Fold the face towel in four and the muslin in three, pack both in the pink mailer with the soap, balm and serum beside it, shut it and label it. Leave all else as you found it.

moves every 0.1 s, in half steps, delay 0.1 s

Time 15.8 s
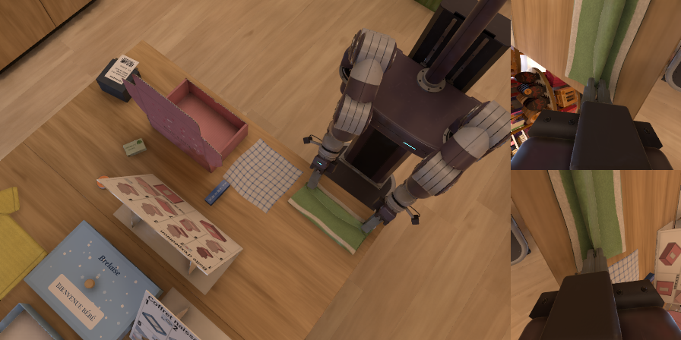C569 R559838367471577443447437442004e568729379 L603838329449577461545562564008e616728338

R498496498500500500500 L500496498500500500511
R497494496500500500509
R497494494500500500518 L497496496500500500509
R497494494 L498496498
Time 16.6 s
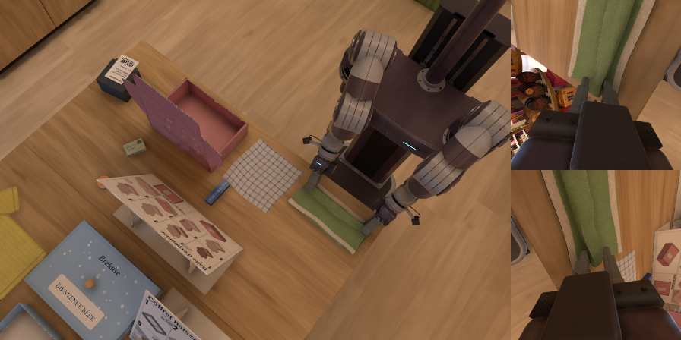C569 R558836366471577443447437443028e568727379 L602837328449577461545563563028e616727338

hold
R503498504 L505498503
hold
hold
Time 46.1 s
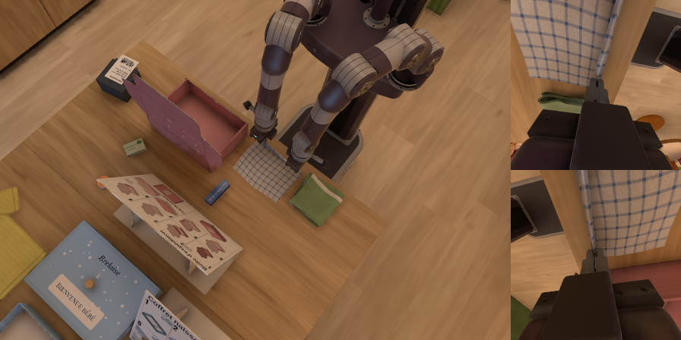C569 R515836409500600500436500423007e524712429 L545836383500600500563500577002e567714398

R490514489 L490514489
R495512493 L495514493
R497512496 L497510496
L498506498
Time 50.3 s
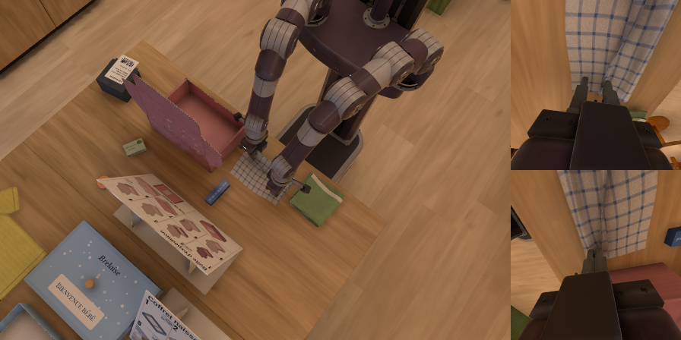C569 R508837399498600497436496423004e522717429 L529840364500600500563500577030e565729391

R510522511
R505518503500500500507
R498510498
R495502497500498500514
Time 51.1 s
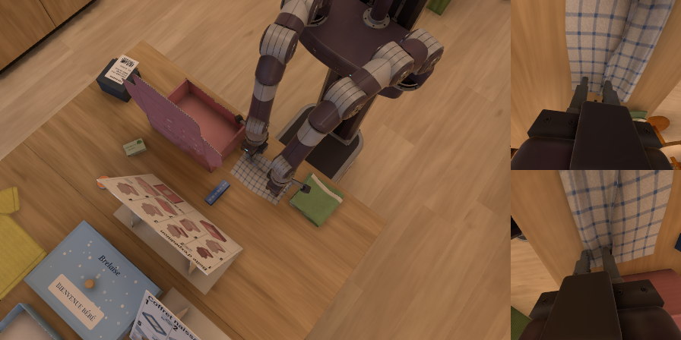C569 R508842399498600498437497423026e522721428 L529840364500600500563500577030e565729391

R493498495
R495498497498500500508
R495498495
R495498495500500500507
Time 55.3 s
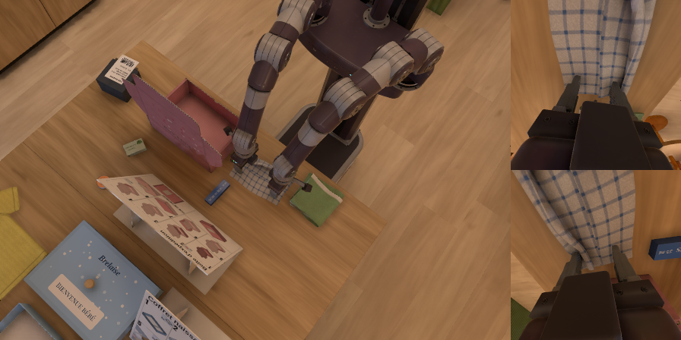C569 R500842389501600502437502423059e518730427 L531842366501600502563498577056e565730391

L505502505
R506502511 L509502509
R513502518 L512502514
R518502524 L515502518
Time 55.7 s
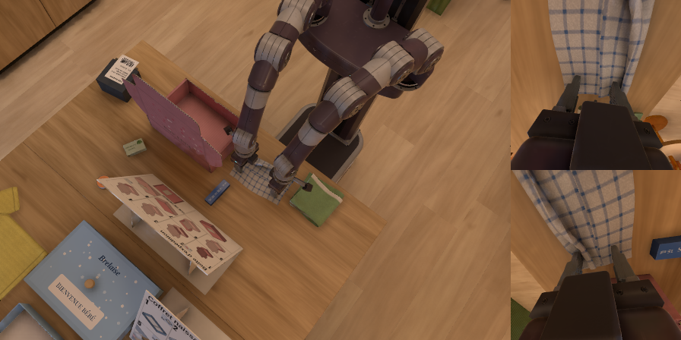C569 R501842390501600502437502423056e518729427 L532842367501600502563498577056e565729391

R520502523 L515500520
R519502521 L515500520
R519498521 L513498518
R515482516500500500500 L510482513498500500500
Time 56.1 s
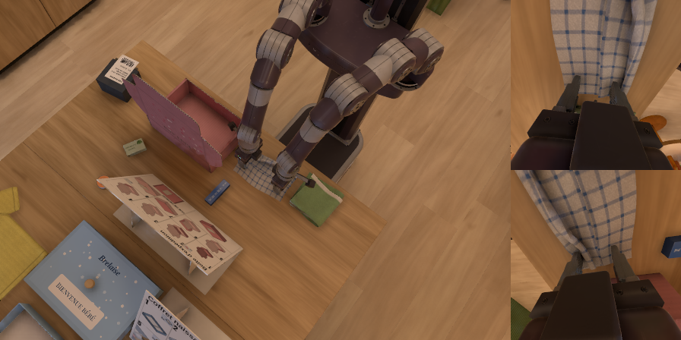C569 R504842394501600502437502423056e519726427 L535842370501600502563498577056e565727393

R507468505496500503492 L505466503496500503490
R495474493 L497472492496500503491
R487490482500500500492 L491490483498500500493
R484500476500500500500 L484500478
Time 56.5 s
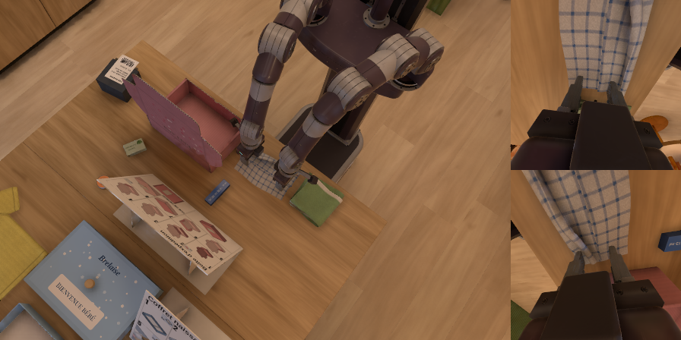C569 R504838394500600500437500423039e520721428 L535837370500600500563500577047e566722394

R482500474500500500491 L484502478500500500492
R482500476 L487500480
R484500478 L487498482
R490500487 L492498489
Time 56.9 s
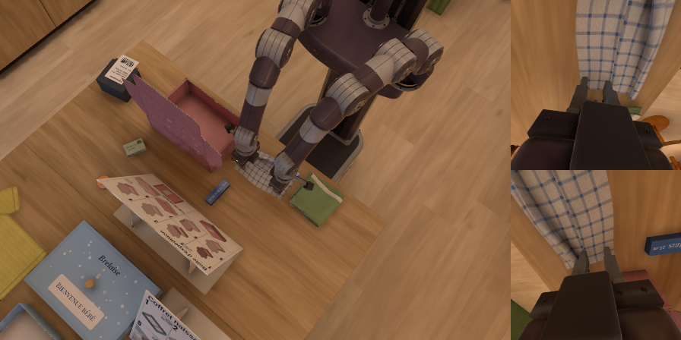C569 R500838389501600501437501423030e519725427 L531838365500600500563500577030e566725392

hold
hold
hold
R500506502 L502506502
R498514500 L502516502
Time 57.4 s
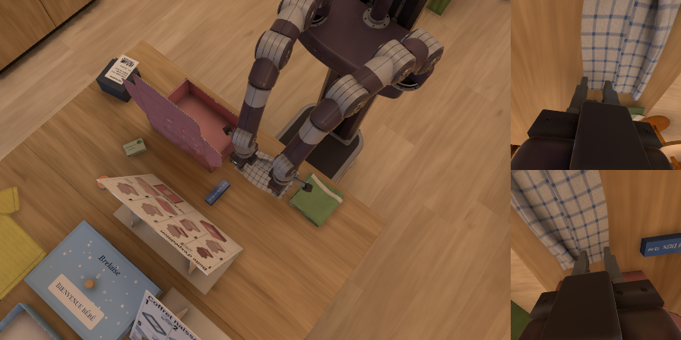C569 R499838387500600500437501423030e519727427 L530838364500600500563500577030e565726391

R498518498 L504520501
R498518498 L504518501
R500510500
R503502504498500500495 L502502502500500500495
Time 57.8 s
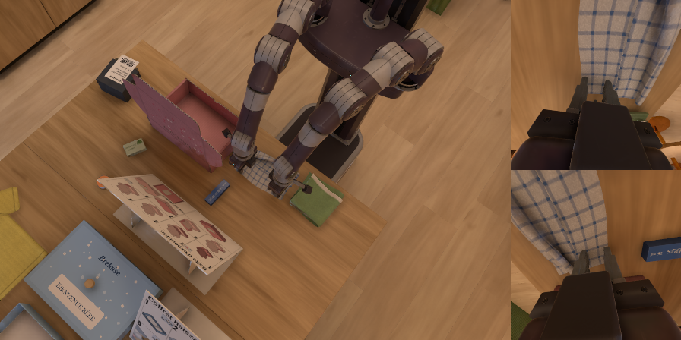C569 R499842387500600500437501423030e518731427 L531842364500600500563500577030e565730391

L503500504
R503500506500500500490 L503500506500500500494
R505500507 L503500506
R505500507502500500490 L505500505500500500495
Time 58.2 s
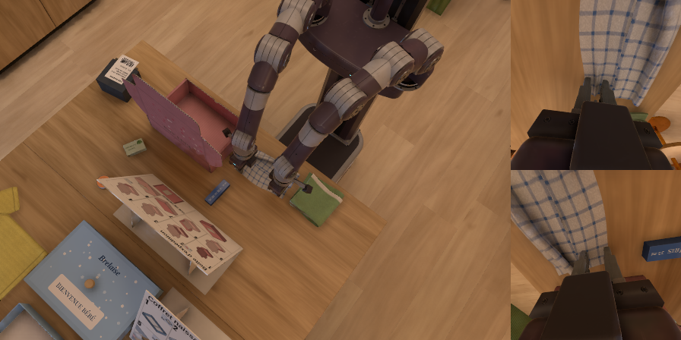C569 R499842387500600500437500423030e518731427 L531842365500600500563500577020e565730391

R505500507 L505500505
R505500505500500500490 L507500505500500500495
R505500507 L507500507
R507500507500500500497 L505500507500500500497
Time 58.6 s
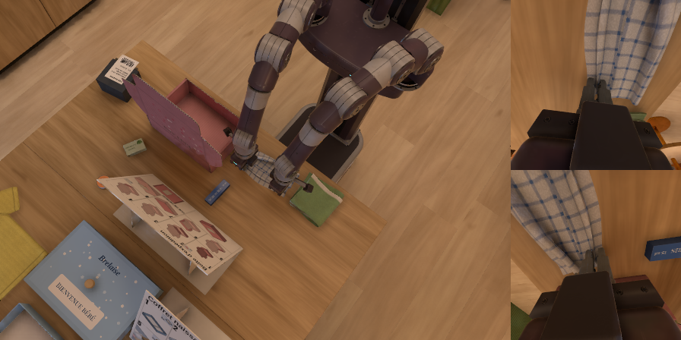C569 R500842388500600500437500423010e519730427 L532842365500600500563500577010e565729391

R507500507 L505500505
R505500505500500500495 L505500503500500500495
R505500507 L505500505
L505500505
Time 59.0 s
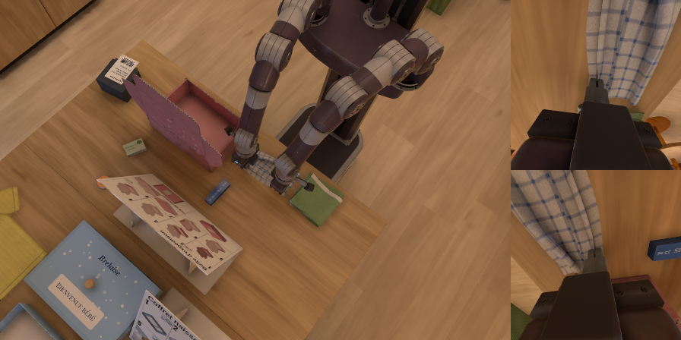C569 R500842389500600500437500423002e519729427 L533842366500600500563501577002e565728391

R503500506
hold
hold
hold
R503490504 L505490503
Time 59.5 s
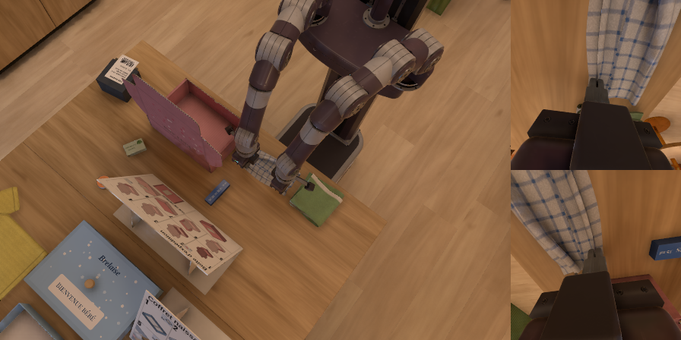C569 R501842389500600500437500423002e519728427 L533842367500600500563501577002e565728392

R505478507 L507480507
R507464509 L509464509
R512456514 L512454510
R515448518 L514446514
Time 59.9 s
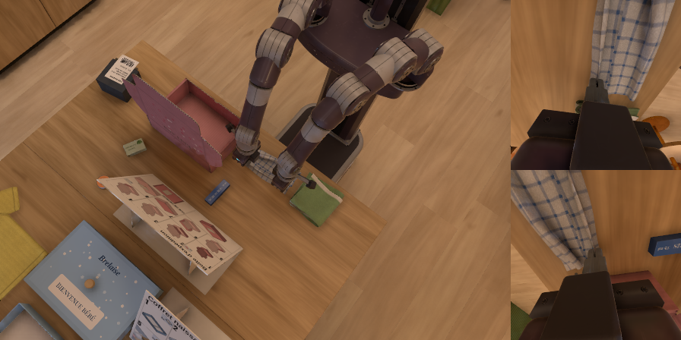C569 R502838390500600499437500423002e519724428 L534838368500600500563501577002e566723392

R515442520 L517444516
R517442520 L517444520
R519444521 L517444520
R519444521 L515446520
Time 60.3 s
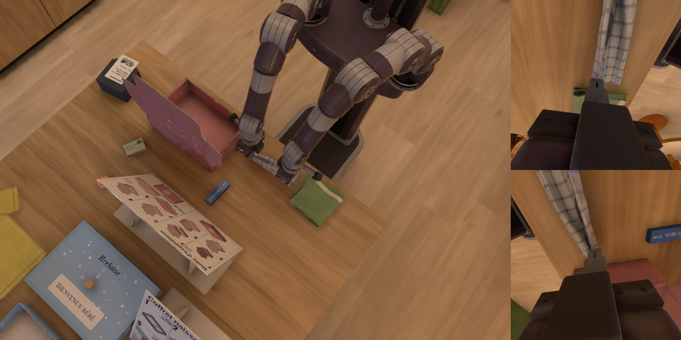C569 R504828393500600499437499423002e522712430 L537828370499600499563501577002e569712395

R522444523 L515446520
R522444523 L517446520
R520444523 L519444519
R520444523 L519444519
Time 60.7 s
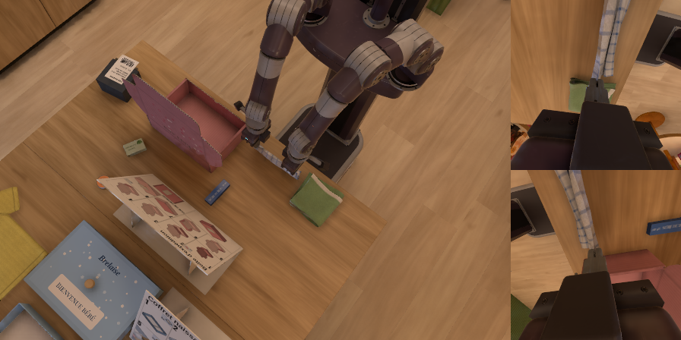C569 R509817398500600499437499423002e525700435 L540817374499600499563501577002e573701399

R518444524 L519444517
R517446520 L517448518
R515452516 L515456516
R512462514 L512464512
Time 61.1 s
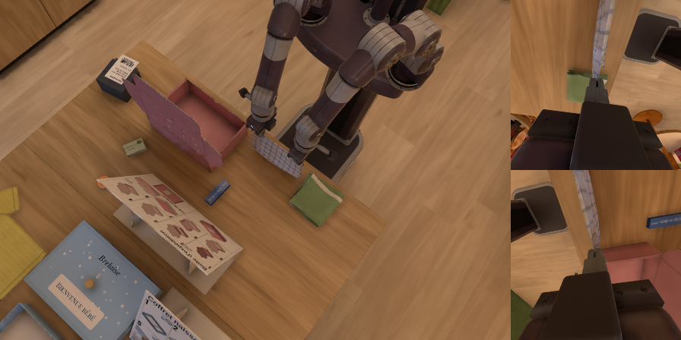C569 R513804403500600499437499423002e529690441 L544804378499600499563501577002e578691403

R510474511 L507474507
R505486505 L505486503
L502494502
hold
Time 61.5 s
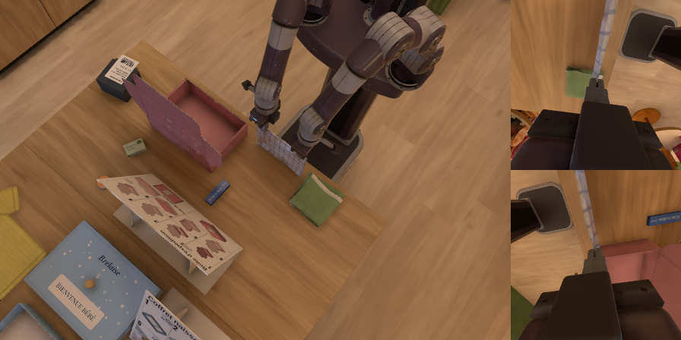C569 R515798405500600500437500423002e531685444 L546799380500600500563500577002e581687406

hold
hold
hold
R508498511 L508498511
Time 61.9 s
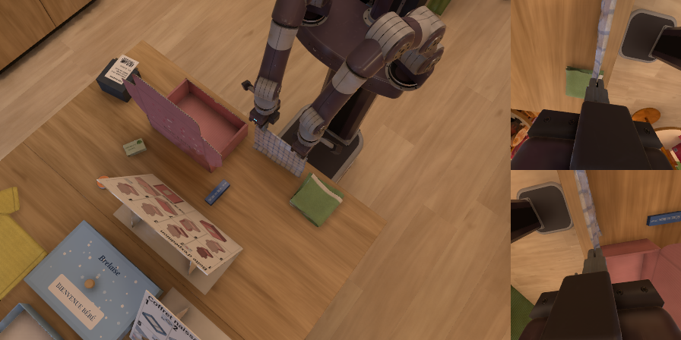C569 R515798405500600500437500423002e531685444 L546798380500600500563500577002e581686406

R517500520 L515498520
R527500532 L525498531
R534500539 L532498538
R540502546 L537498545
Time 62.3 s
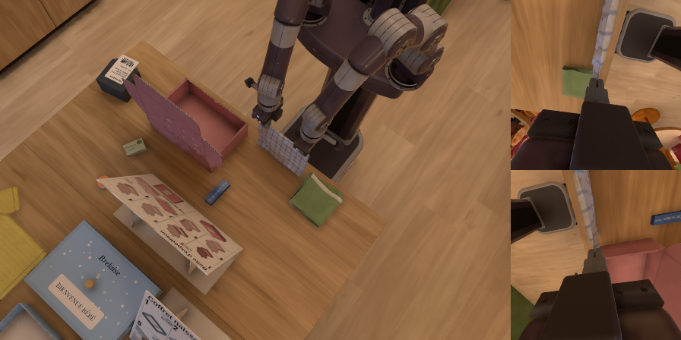C569 R518798408500600500437500423002e533683446 L548798383500600500563501577002e583685408

R541504552 L540500550
R542506552 L543504554
R542508550 L543510554
R537518543 L537520543
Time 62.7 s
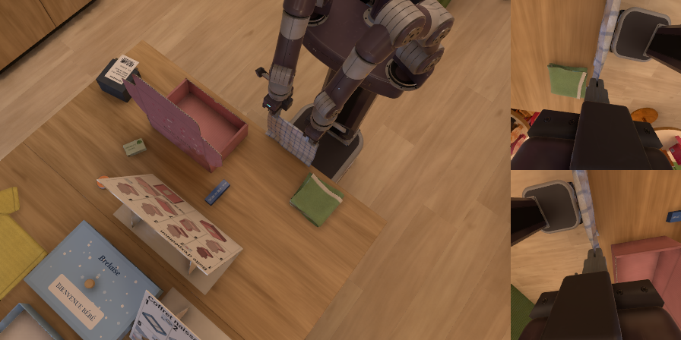C569 R526799419500600500437499423002e537680449 L557799394499600499563501577002e586681413

R528532534 L527532530502500500500
R511544517 L512544514
R496548499 L499548496
R480536477 L482534474
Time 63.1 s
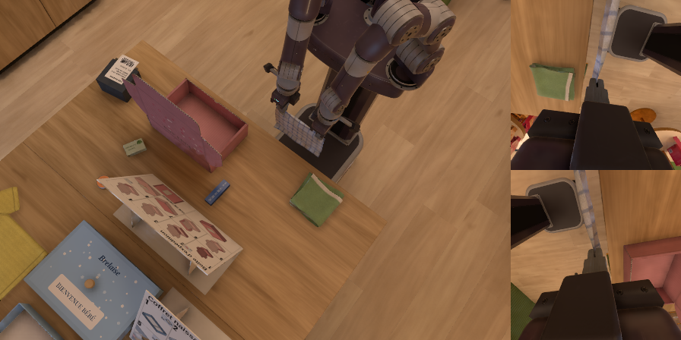C569 R532806426500600500437500423002e538682447 L562806400500600500563500577002e584683413

R467518459 L470516460
R460508450 L462506451
R459506448 L459502448
R460506450 L459504448
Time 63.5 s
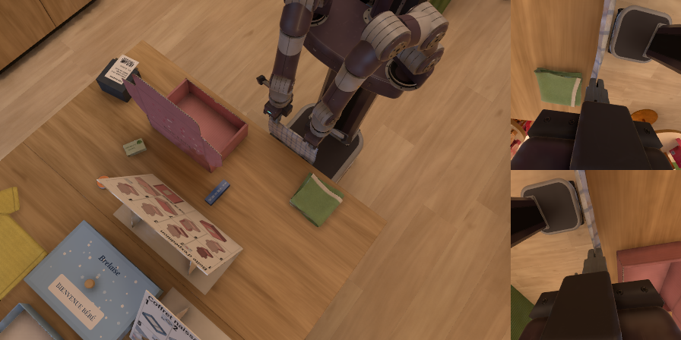C569 R527811419501600500437501423002e534689441 L558811394500600501563499577002e580690408

R460506452 L458508448
R458506454 L458508450
R456504454 L460506452
R460502452 L460502452
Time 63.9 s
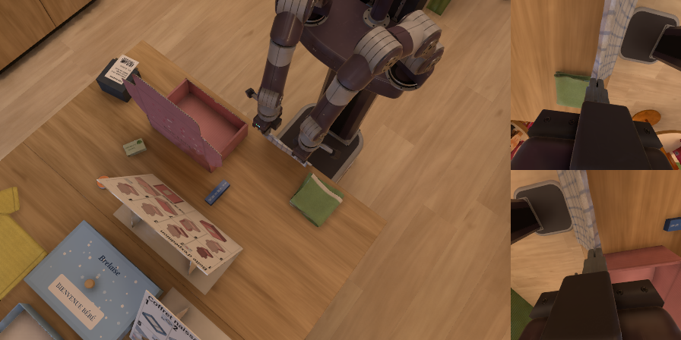C569 R517813406500600500437501423002e529695438 L547813381500600501563499577002e576696402

R462500451 L460500454
R465498457 L463500457
R468498462 L468500462
R475500471 L475500471
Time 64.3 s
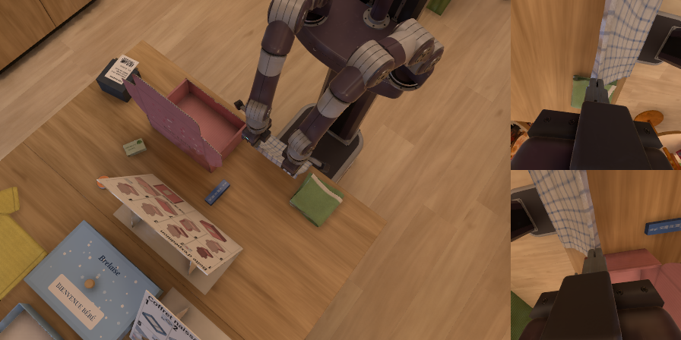C569 R509814397500600500437501423002e525701435 L540813372500600501563499577002e573702397

R483500480 L483498480
R493498491 L491498491
R500498498
L502498502
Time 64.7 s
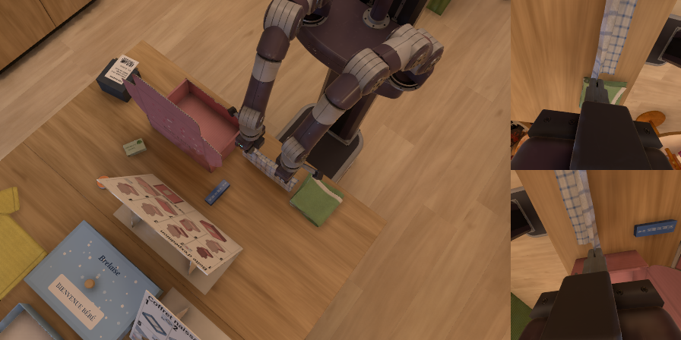C569 R504814391500600500437500423002e523704433 L534814366500600500563500577002e572705395

hold
hold
hold
R500498500
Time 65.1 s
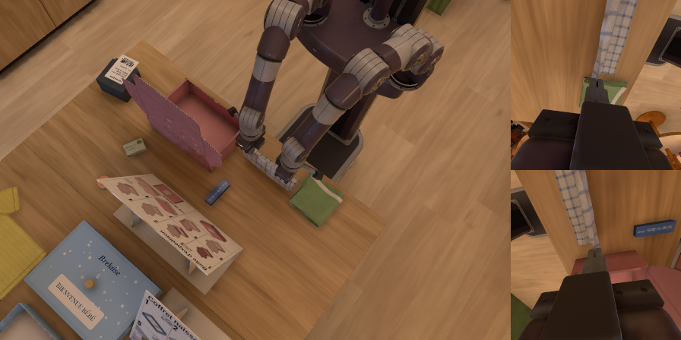C569 R504814391500600500437500423002e523704433 L534814366500600500563500577002e572705395

hold
hold
hold
R498502498 L498502500
R495506497 L498508498
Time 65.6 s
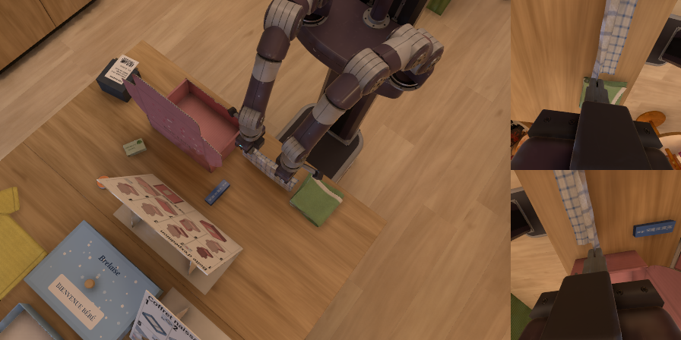C569 R504814391500600500437500423002e523704433 L534814366500600500563500577002e572705395

R500514500 L500516502
R507520507 L507520507
R512524514 L512522514
R515524520 L515524518
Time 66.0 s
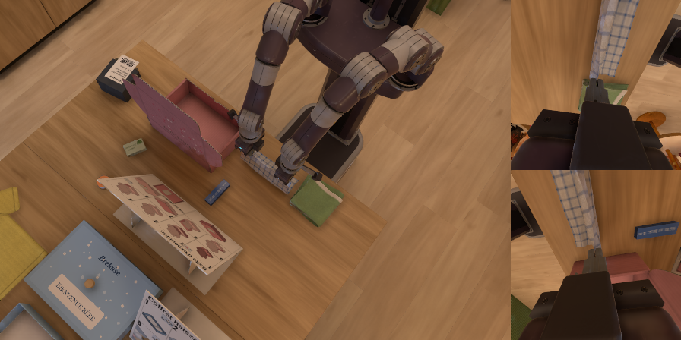C569 R504818391500600500437500423002e523707432 L535818366500600500563500577002e571707395

R518522524 L515524520
R518520522 L518524522
R518522522 L518522522
R518524522 L518522522
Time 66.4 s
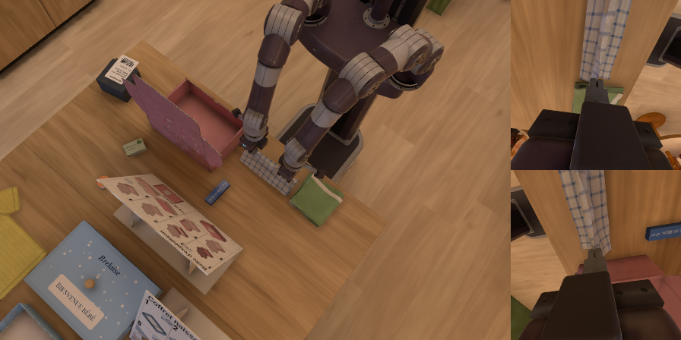C569 R507823395500600500437500423002e524708432 L538823370500600500563500577002e570709395

R518524522 L518522522
R518522522 L518522522
R518522522 L518522522
R515522520 L518520522
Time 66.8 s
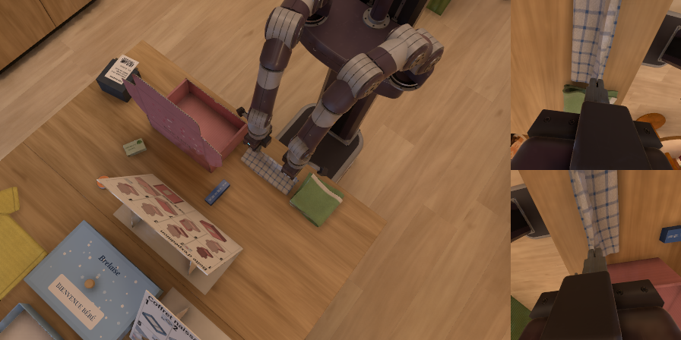C569 R511828399500600500437500423002e524710431 L541829375500600500563500577002e570711396

R516520522 L518518522
R513518520 L515516520
R512512514 L513514516
R510510513 L510510511
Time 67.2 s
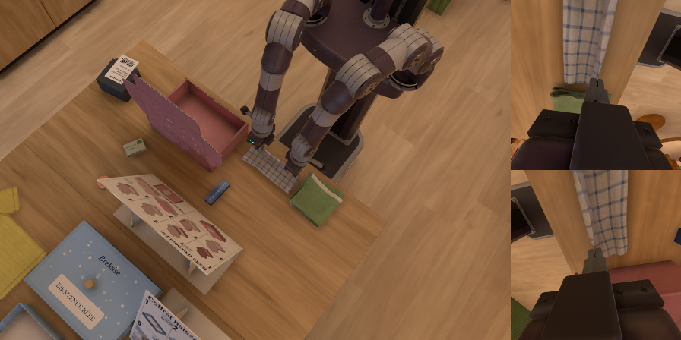C569 R514833403500600500437500423002e525712430 L545833379500600500563500577002e569712397

L505504505
R503500504 L503500504
hold
hold
R500502500 L500504500
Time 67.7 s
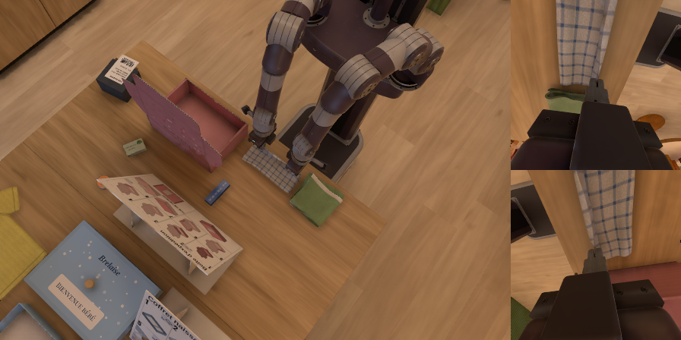C569 R515834404500600500437500423002e525712430 L545834380500600500563500577002e569713397

R500508498 L500508498
R497510496 L497510496
R495510493 L493510493
R490510487 L490510489
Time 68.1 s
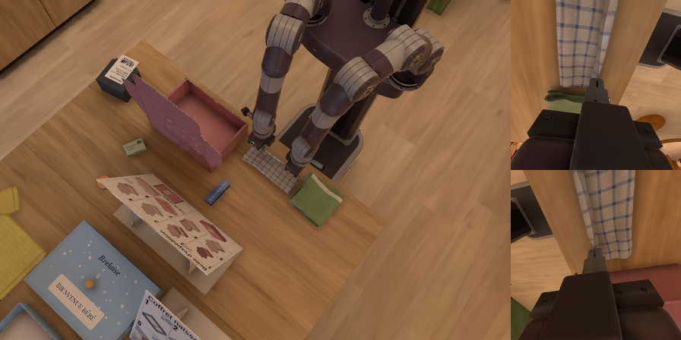C569 R514836404500600500437500423002e525714430 L545836379500600500563500577002e569715396

R487508484 L487508484
R487508484 L487508484
R487508484 L485508484
R488510486 L488510488
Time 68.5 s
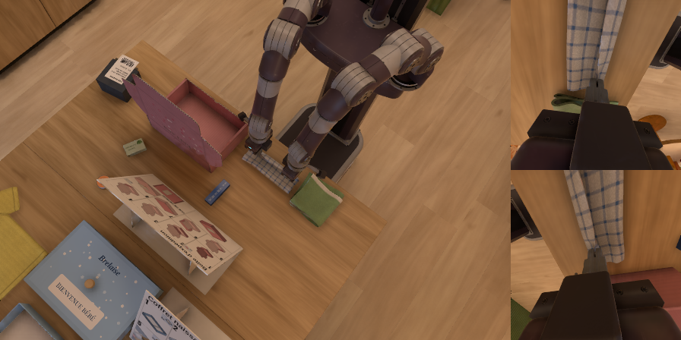C569 R511838400500600500437500423002e524718429 L542838376500600501563500577002e568718395

R490510489 L490510489
R495510495 L495510495
R498508498500500502514 L500510498498500500514
R498504500496500503506 L500506498496500503506
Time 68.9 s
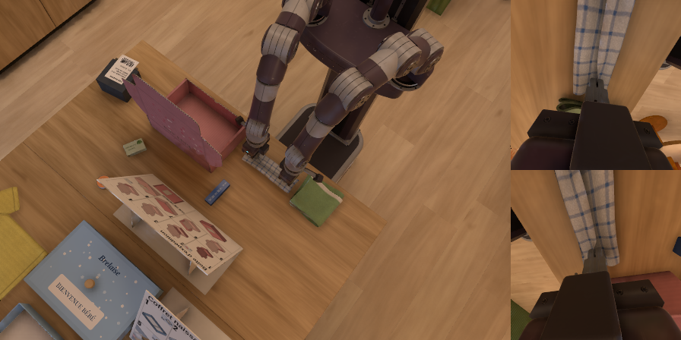C569 R509841398500600500437500423003e523721428 L540841373500600500563500577002e567722394

R500502500494500503500 L498500498495500505508
R498500498496500503497 L497496496
R497498496498500502503 L497498496498500502507
R495498497 L495500497
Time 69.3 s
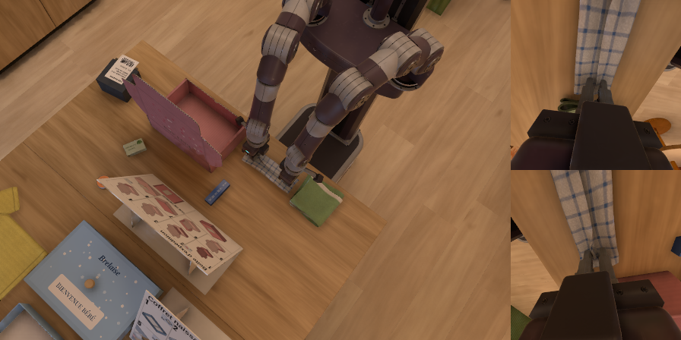C569 R509841397498600498437497423016e523722428 L540841372498600498563503577020e567722394

R495498495500500500507 L495498497500500500506
R497498494 L497498494
R497498496500500500506 L497498494500500500506
R497498496 L497498496
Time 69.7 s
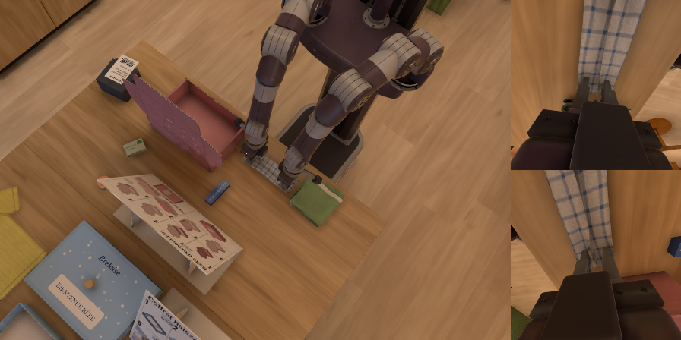C569 R508841396498600498437497423032e522722428 L538841371498600498563503577032e567723393

R495498497 L497496496
hold
R500498500
hold
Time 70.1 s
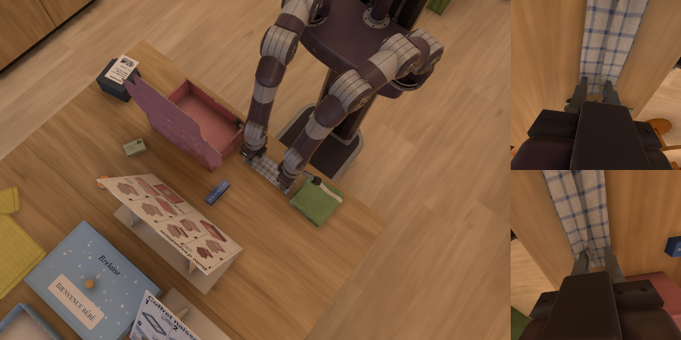C569 R507841395498600498437497423032e522723428 L538841370498600498563503577032e567723393

hold
R500482502 L500482502
R500468500500500500497 L500468500500500500497
R495474495504500497500 L495474495503500495500
R490490489507500495497 L490490489507500493497
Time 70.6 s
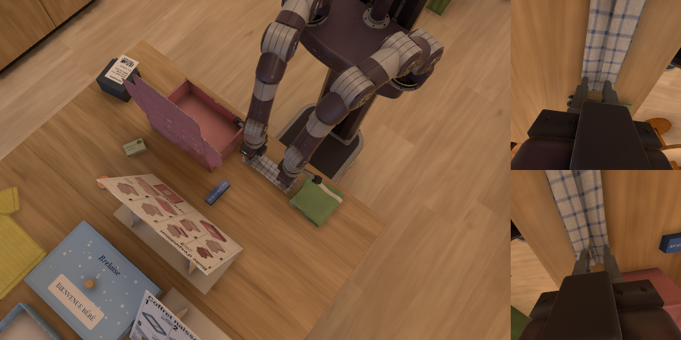C569 R507838395498600498437497423029e522720428 L538838370497600498563504577029e568720394

R485498484509500493500 L486500486509500493500
R488500486509500493500 L485502484509500493500
R492504489507500495500 L490506487507500495500
R497512492505500495500 L495512493506500497500
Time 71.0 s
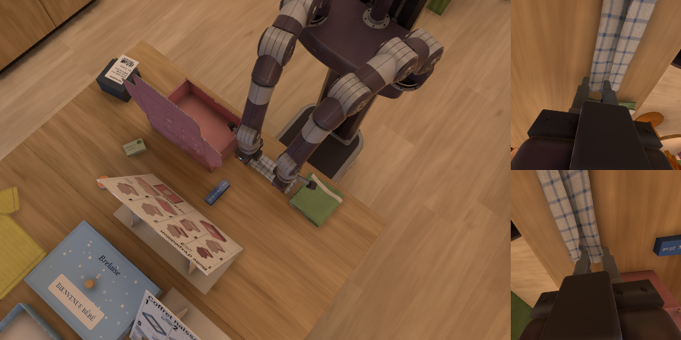C569 R504837391503600505437506423026e520724428 L534837367504600504563494577026e567724392

R497520494 L497520496
R498526498500500500503 L498524498500500500503
R500518500 L500516500
R502506502498500500490 L501504504500500500491
